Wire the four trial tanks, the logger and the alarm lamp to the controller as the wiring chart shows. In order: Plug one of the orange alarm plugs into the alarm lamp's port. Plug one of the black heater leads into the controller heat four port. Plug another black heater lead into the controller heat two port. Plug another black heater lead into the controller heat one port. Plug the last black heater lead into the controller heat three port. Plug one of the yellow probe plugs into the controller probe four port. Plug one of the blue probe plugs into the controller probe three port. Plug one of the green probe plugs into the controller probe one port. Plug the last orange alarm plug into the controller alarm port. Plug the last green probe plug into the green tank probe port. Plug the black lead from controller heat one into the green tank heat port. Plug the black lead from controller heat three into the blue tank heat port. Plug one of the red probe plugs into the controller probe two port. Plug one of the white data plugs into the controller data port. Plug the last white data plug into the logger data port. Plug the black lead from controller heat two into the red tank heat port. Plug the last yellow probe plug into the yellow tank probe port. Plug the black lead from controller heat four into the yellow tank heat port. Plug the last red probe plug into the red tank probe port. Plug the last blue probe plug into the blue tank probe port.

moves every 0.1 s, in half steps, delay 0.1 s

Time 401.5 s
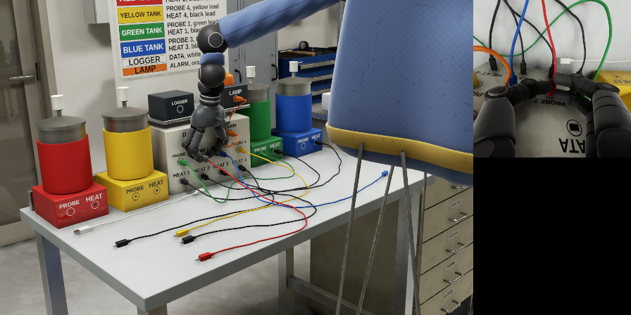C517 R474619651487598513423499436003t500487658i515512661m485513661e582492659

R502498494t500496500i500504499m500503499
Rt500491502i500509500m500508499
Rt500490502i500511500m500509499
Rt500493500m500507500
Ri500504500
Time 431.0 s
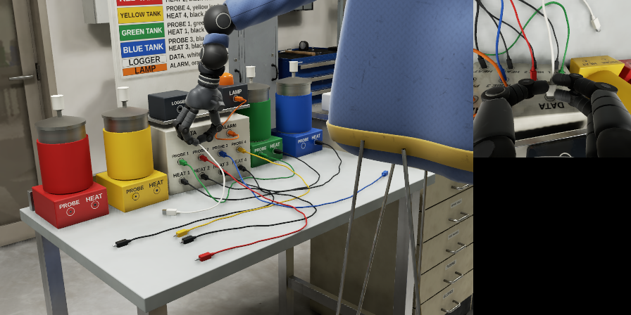C517 R467604644474596508420484442006t500483659i515510661m485514660e588482661

Rt500510495i500491495m500491496
Rt500514492i500488493m500488494
Rt500515491i500487492m500487493
R498498500
hold
R496498502
R496498504
R494498504
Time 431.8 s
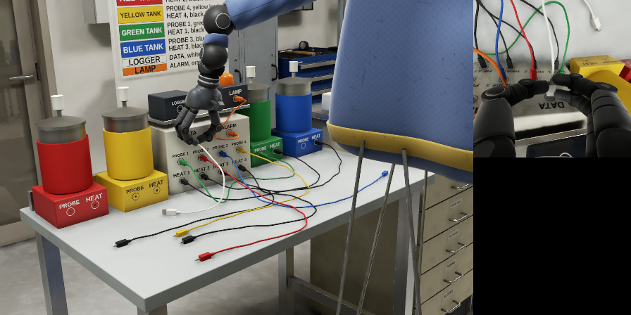C517 R467604644474596508420484442006t500483659i515510661m485514661e587482661

R494498506
R494498506
R492498508
R492496508
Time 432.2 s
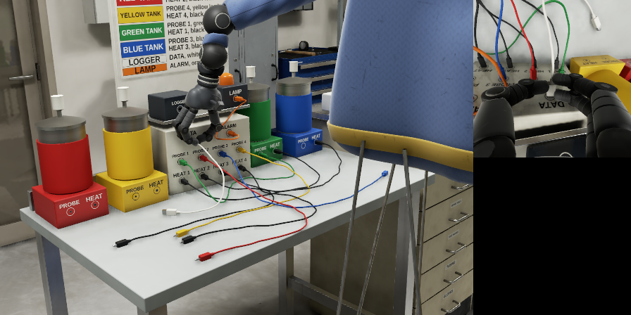C517 R467604645474596508420484442006t500483659i515510661m485514660e587483661

R492496508
R492498508
hold
hold
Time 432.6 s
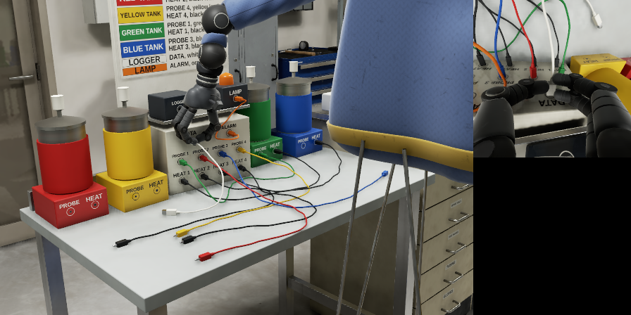C517 R466604646474596508420484442006t500483659i515510661m485514660e587482661

hold
Rt500512494i500490494m500489495
R498496500t500509495i500492495m500492496
Rt500507496i500493496m500493497
R498498498t500506497i500494497m500494497
Rt500505498i500495497m500495498
Ri500496498m500496498
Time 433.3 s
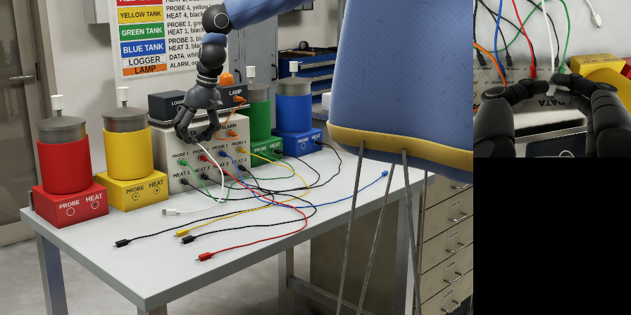C517 R466604646474596508420484442006t500483659i515510661m485514661e587482661

Rt500504498
Ri500497498
R500498498m500497499
R502496496t500503499
R502496494
hold
R502498494
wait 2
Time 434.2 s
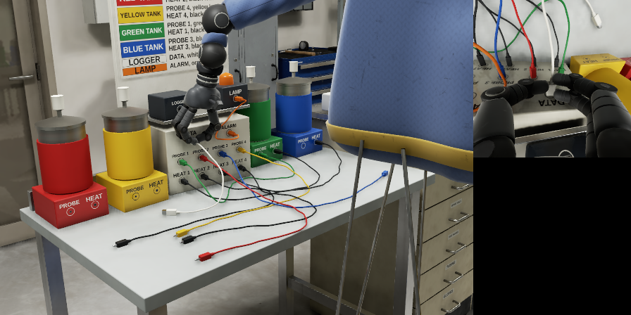C517 R466604646474596508420484442006t500483659i515510661m485514661e587482661

hold
Rt500502499i500499499m500498499
Rt500498499i500505499m500503499
Rt500494499i500511499m500508499
Rt500493500i500513500m500509500
Rt500494500m500507500
Ri500505500
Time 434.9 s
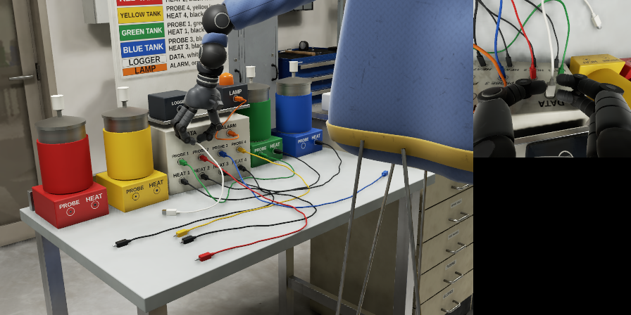C517 R466604645474596508420484442018t500478658i515518660m485520660e587482661

Rt500499500
hold
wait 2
R500494496
R500488496
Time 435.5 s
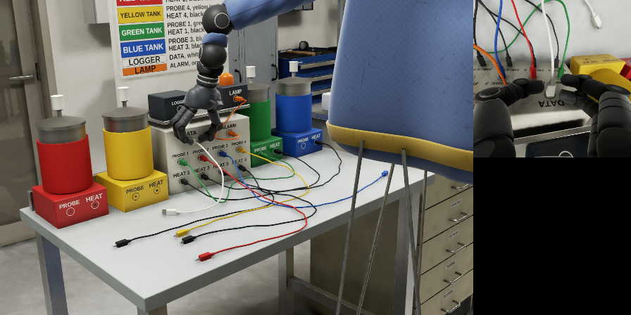C517 R466604645474596508420484442025t500475658i515523660m485523660e587482661

R500480496
R502474494e500486500
R504472490
R508474486
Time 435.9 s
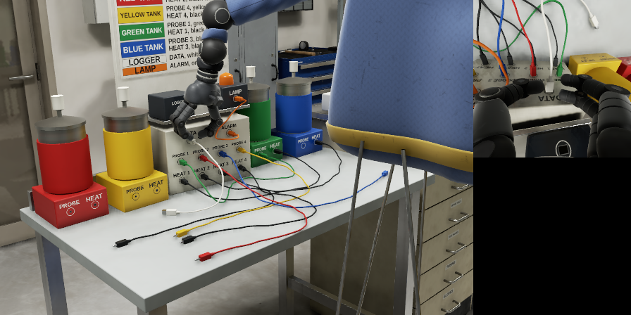C517 R467600645474596509420484442025t500475658i515523660m485523660e588480661

R506476482500496498500
R499482472500486494500
R493486456502478492500
R487488438502476490500
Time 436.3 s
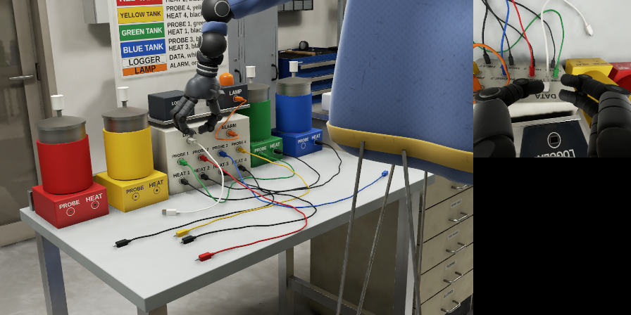C517 R467596640476597507424486437025t500475658i515523660m485523660e587478661

R482490424502474490500e440488485
R478492418502472488500
R478496424502472488500
R483506434502472490500
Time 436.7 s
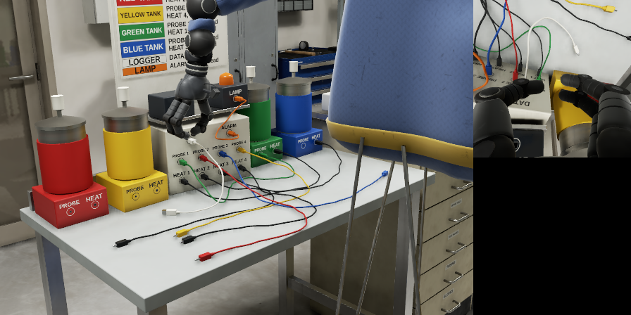C517 R463595625482598504438492422025t500475658i515523660m485523660e575474658

R483518442502472490500e438502477
R481540442502470488500
R479558442504470488500
R481574446504470488500
